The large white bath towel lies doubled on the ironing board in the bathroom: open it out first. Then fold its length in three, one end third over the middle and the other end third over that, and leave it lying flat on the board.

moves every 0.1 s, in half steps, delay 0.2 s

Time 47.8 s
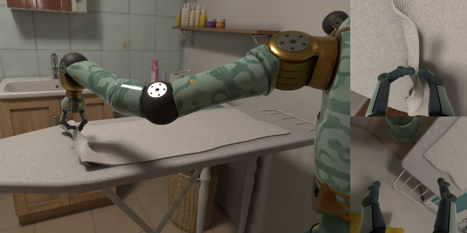C519 R615536444500600500406500534083t500450596i500549597e665519415 L437569406486599509590509543000t500514599i500504585e496537370

L516490509494486504500
L522488514492478508500
L528488517490474509500
L530490520488474508500
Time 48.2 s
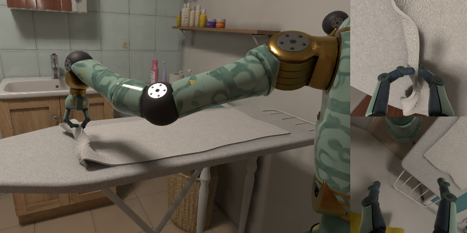C519 R615536444500600500406500534083t500450596i500549597e665519415 L439567409482598504585513551000t500514599i500504585e497538370

L533490524489476510500
L544490528488482512500
L552492532488488512500e499502506
L546496529488492512500
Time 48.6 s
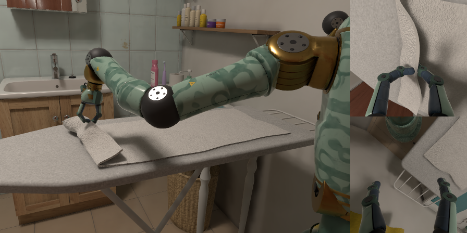C519 R615536444500600500406500534083t500450596i500549597e665519415 L447565414475596491573525563000t500514599i500504586e497539371

L535496520491494509500
L520496509
L508498501
L503498499500500500500
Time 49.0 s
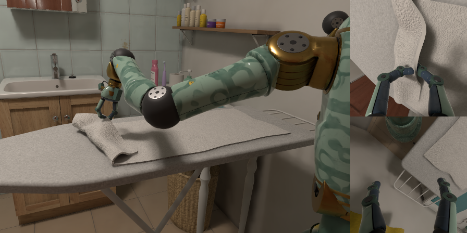C519 R615536444500600500406500534083t500450596i500549597e665519415 L454565419469594483568534565000t500513599i500504586e497540372

L501498498
hold
hold
hold
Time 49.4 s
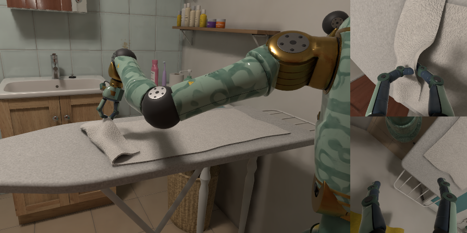C519 R615536444500600500406500534083t500450596i500549597e665519415 L454565419469594483568534565000t500513599i500504586e497540372

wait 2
L524500504500508500500
L550504511500516500500
L569506518500524500500
L582506521500528500500
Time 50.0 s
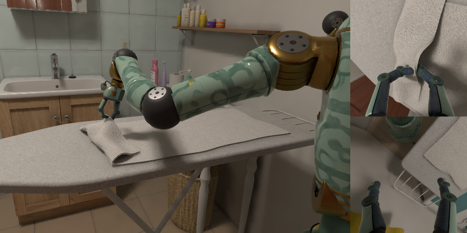C519 R615536444500600500406500534083t500450596i500549597e665519415 L458565420469594485571534562000t500513599i500504586e498541371

L587508526502524501500e506510496
L588508528502518501500e497494501
L587508530500516500500e492486514
L585508529498516499500e492492523
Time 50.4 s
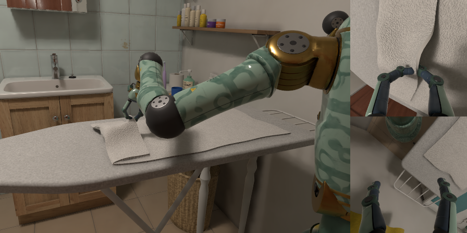C519 R615536444500600500406500534083t500450596i500549597e665519415 L475567426466593491581534548000t500513599i500504586e499543369

L585508531501512498500e491488531
L586510534502508496500e487480540
L586510534502504495500e488480552
L583510535502500495500e488472561
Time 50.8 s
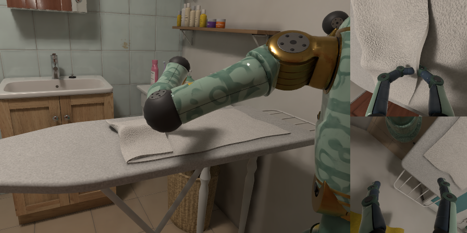C519 R615536444500600500406500534083t500450596i500549597e665519415 L494570434465594495586534539000t500513599i500504586e497540376

L582510537502498495500e491464570
L580510536502498495500e496468573
L564506528502500495500e501472562
L542504519502500496500e500472544
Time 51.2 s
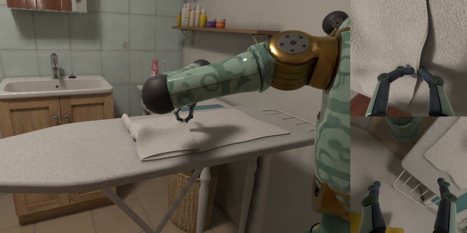C519 R615536444500600500406500534083t500450596i500549597e665519415 L513572442469595496587530539000t500513599i500504586e495533390

L523502508
hold
hold
hold
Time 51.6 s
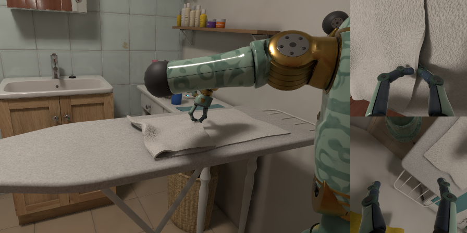C519 R615536444500600500406500534083t500450596i500549597e665519415 L521574446471596497587528540000t500513599i500504586e495530397

hold
Lt500500497i500489509
Lt500515496i500462511
Lt500521495i500451508
Lt500518498i500465503
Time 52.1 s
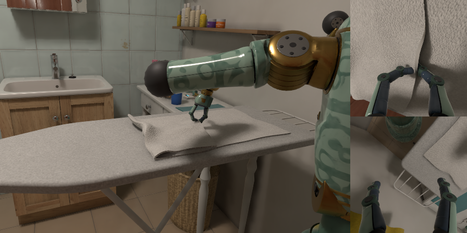C519 R615536444500600500406500534083t500450596i500549597e665519415 L520574446471596497588528539010t500516597i500495593e495530396

L505496498t500507500i500490499
L509492500t500500502i500505500
L512484503
L514476504
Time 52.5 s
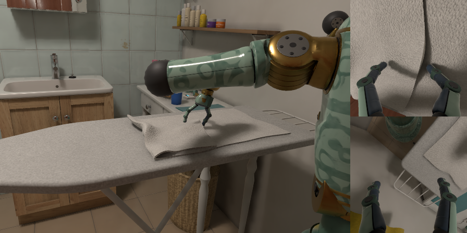C519 R615536444500600500406500534083t500450596i500549597e665519415 L521573446471596497588528539056t500532596i500465596e495529397

L514464504t500499500i500503500
L514454502
L528460510503504497500i500501500
L548472521505510494500
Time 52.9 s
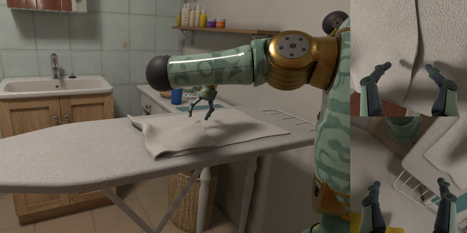C519 R615536444500600500406500534083t500450596i500549597e665519415 L524566447471596497588528539050t500531597i500469597e496526401

L571476532507516490500
L587478541508520488500
L592484543508522486500
L592490543508522486500e559422570
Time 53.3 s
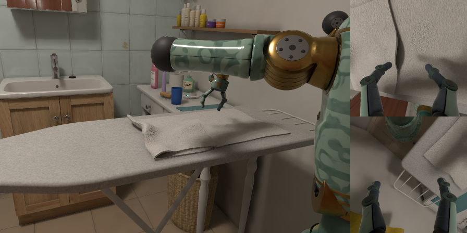C519 R615536444500600500406500534083t500450596i500549597e665519415 L539561455477597504593520530050t500531596i500470597e500510413

L592498543507520485500e566448569
L594506544507520485500
L594516544508522486500
L590524540508522486500
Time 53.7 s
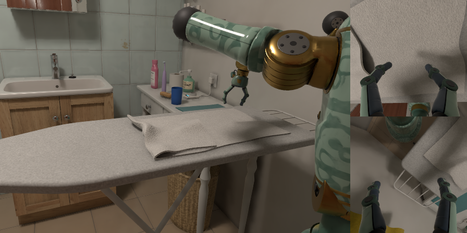C519 R615536444500600500406500534083t500450596i500549597e665519415 L559561465489599512598509516050t500531596i500470597e514497428

L569524531507516490500e565490542
L549520522505510494500e549492528
L526510510503506497500e527496514
L508502501501502498500
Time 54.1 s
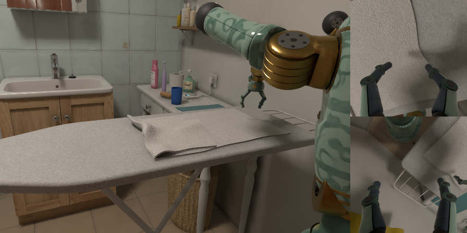C519 R615536444500600500406500534083t500450596i500549597e665519415 L575566473498598517600501504050t500531596i500470597e527494437

hold
hold
hold
hold
hold
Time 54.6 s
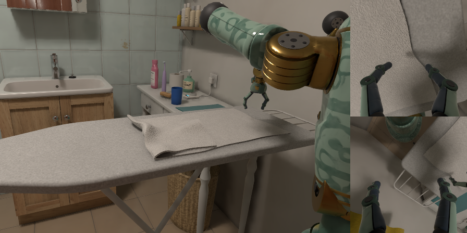C519 R615536444500600500406500534083t500450596i500549597e665519415 L576566474499598518600500503050t500531596i500470597e528494437

L499498497
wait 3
L477498492
L453498488501498498500
L438498486500498496500
L428498485498498495500
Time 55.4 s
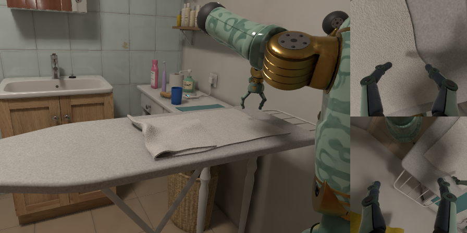C519 R615536444500600500406500534083t500450596i500549597e665519415 L571566473500598518600500503050t500531596i500470597e523495435

L424498484498496495500
L424498484500496496500
L426498485500496496500
L426498485498496495500
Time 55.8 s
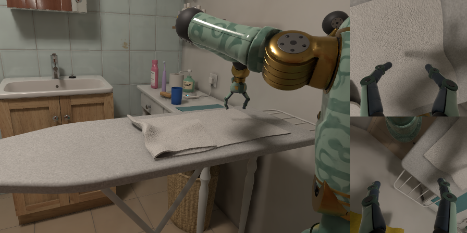C519 R615536444500600500406500534083t500450596i500549597e665519415 L554566470504599517600495506050t500531596i500470597e508502423

L427498483498496495500
L426498485498496495500
L424500484498496495500
L425500482499494493500e485568445
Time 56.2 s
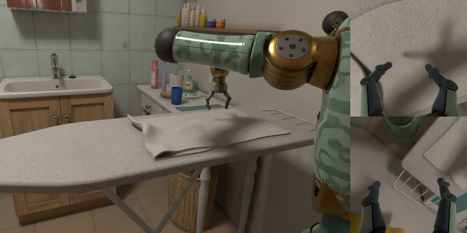C519 R615536444500600500406500534083t500450596i500549597e665519415 L538566467508598515599491509050t500531596i500470597e498517409

L427502483498494490500
L426506485498492490500
L436516487497490488500
L451524487496490485500
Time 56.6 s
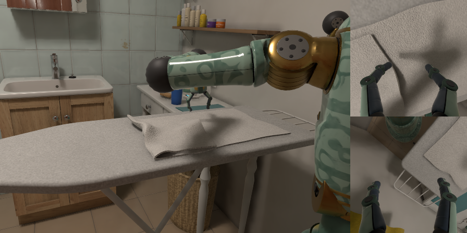C519 R615536444500600500406500534083t500450596i500549597e665519415 L521567464514598515598484514050t500531596i500470597e496530398

L473524492
L493520497
L502512496500498500500
hold
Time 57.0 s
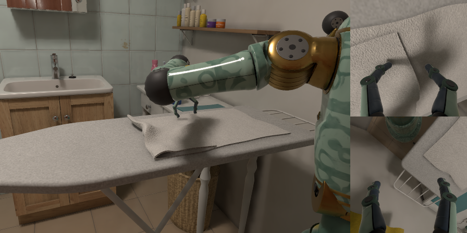C519 R615536444500600500406500534083t500450596i500549597e665519415 L514573463520597513596478518050t500531596i500470597e496534394

hold
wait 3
L503498497
hold
hold
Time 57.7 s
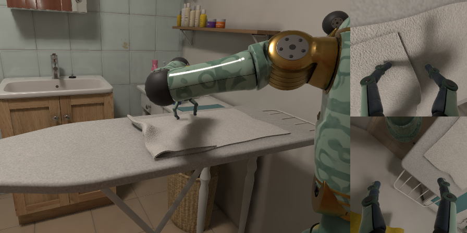C519 R615536444500600500406500534083t500450596i500549597e665519415 L514574463520597513596478519050t500531596i500470597e496534394

Li500501500
hold
L503498499500502500500
L500498504500506500500i500502500
L498500510500510500500
L497500512500514500500
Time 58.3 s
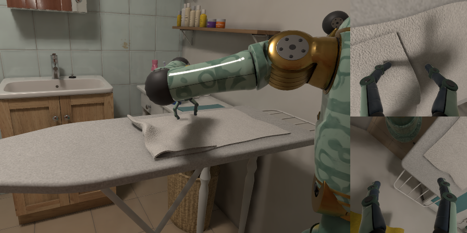C519 R615536444500600500406500534083t500450596i500549597e665519415 L514574463520597513596478517050t500531596i500469597e496534395

L497498512500514500500
L497494507
L499490502
L502476496i500499501
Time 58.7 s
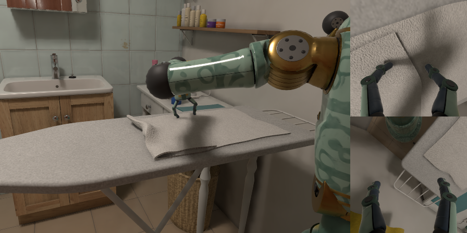C519 R615536444500600500406500534083t500450596i500549597e665519415 L513574466521597511597478509048t500531596i500471597e496531399

L504462495
L519452497502500501500i500499500
L540450503501502503500
L567466506503502508500
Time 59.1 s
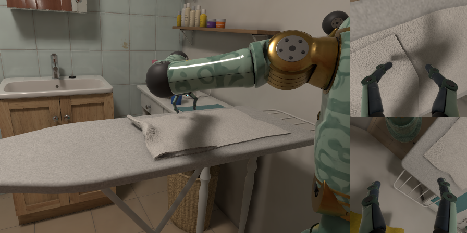C519 R615536444500600500406500534083t500450596i500549597e665519415 L515567466521597511597478509049t500531596i500470597e496530399

L586488508503502512500
L594498509505504513500
L597500508506504511500
L595502507504502511500e536402571
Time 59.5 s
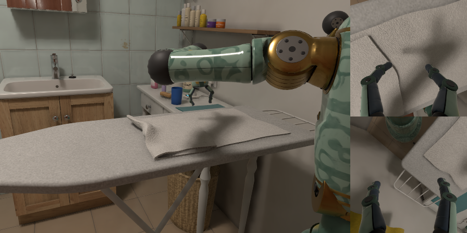C519 R615536444500600500406500534083t500450596i500549597e665519415 L532563469513598513599486506049t500531596i500470597e497520407

L595504507502502510500e554408576
L597506508502502510500e568424578
L597506508503502508500
L596506510503504508500
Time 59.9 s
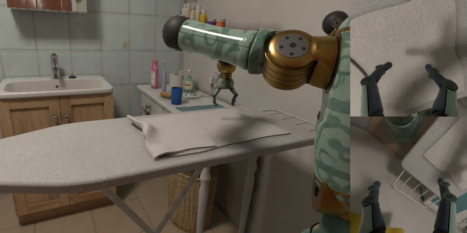C519 R615536444500600500406500534083t500450596i500549597e665519415 L553564471505599515600494505050t500531596i500470597e508501423

L593506508503504508500
L576506506504502506500
L555506505503500503500
L530502502
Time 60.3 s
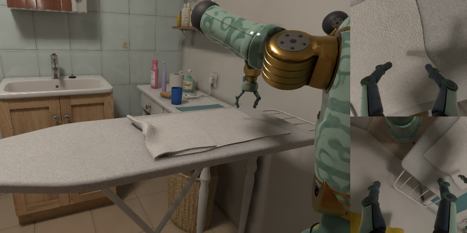C519 R615536444500600500406500534083t500450596i500549597e665519415 L572566474500598517600500502050t500531596i500470597e526493436

hold
hold
hold
hold
hold
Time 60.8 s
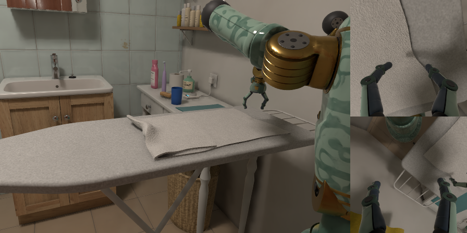C519 R615536444500600500406500534083t500450596i500549597e665519415 L576566474500598518600500503050t500531596i500470597e529493437

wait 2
L502514496500500504500
L503530497500498509500
L503538499500498511500
L501542498500498509500
L502534496500498504500
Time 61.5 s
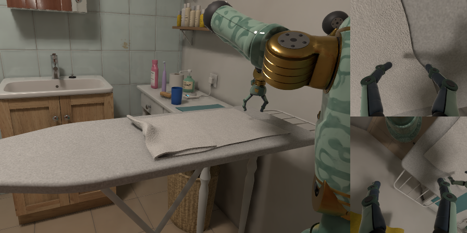C519 R615536444500600500406500534083t500450596i500549597e665519415 L576571474495598518600504503050t500531596i500470597e533494440

L501520498
hold
hold
Lt500494500
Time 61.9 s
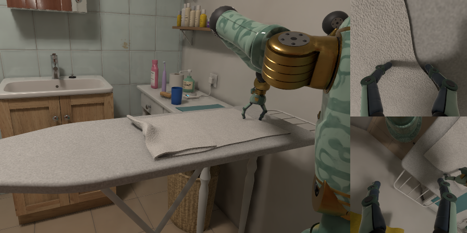C519 R615536444500600500406500534083t500450596i500549597e665519415 L576577474492598517600507504049t500531596i500470597e536496442

Lt500486500
hold
hold
hold
Lt500495499
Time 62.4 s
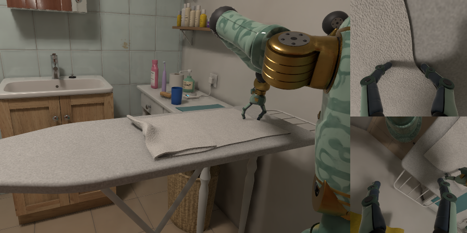C519 R615536444500600500406500534083t500450596i500549597e665519415 L576577474493598518600507504039t500520597i500470597e536496442

Lt500493499
L502500496t500493499
Lt500494499
hold
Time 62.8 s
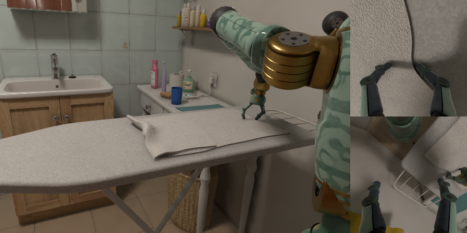C519 R615536444500600500406500534083t500450596i500549597e665519415 L576577474492598517600507504035t500515596i500469597e536496442

hold
hold
L501498498
L501496498
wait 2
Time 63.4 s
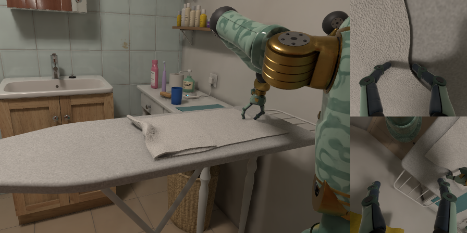C519 R615536444500600500406500534083t500450596i500549597e665519415 L576577474492598517600507504031t500510595i500468597e536496442

hold
Lt500488497
Lt500481492
hold
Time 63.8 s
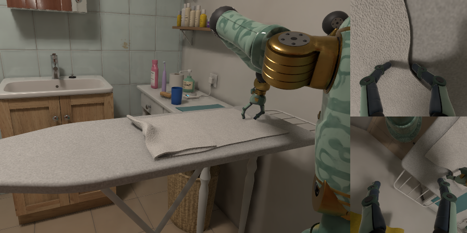C519 R615536444500600500406500534083t500450596i500549597e665519415 L576577474492598517600507504030t500510595i500469597e536496442

Lt500491494
hold
hold
hold
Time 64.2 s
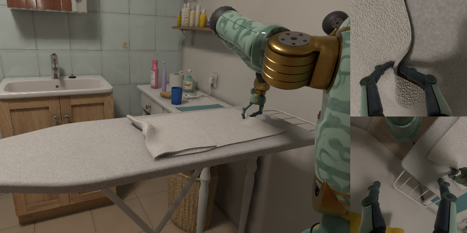C519 R615536444500600500406500534083t500450596i500549597e665519415 L576577474492598517600507504012t500492587i500469597e536496442

hold
hold
Lt500499499
hold
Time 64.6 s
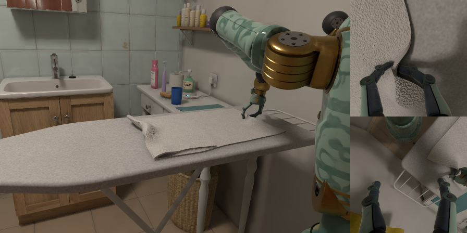C519 R615536444500600500406500534083t500450596i500549597e665519415 L576577474492598517600507504012t500492587i500469597e536496442

hold
hold
Lt500500499i500513500
Li500526500
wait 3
